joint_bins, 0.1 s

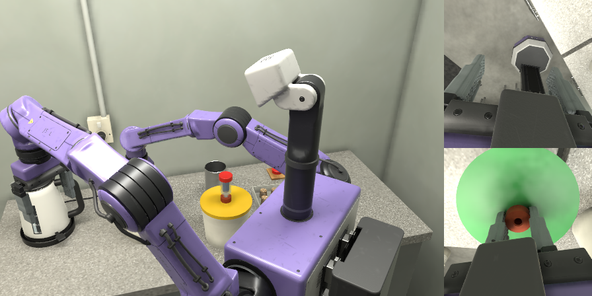R joints 122 -11 7 52 23 -80 61, 643 -115 162, 1 0 -100, -42 -91 0, 34. L joints 160 13 13 74 18 -109 43, 525 263 417, 0 0 -100, 0 -100 0, 94. Torso joints 798. Base. Camera -204 652 977, 48 -72 -50, -83 -55 -2

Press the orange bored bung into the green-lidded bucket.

128 128 128 128 128 128 128 0 128 128 128 128 128 128 128 255 128 128 128 128
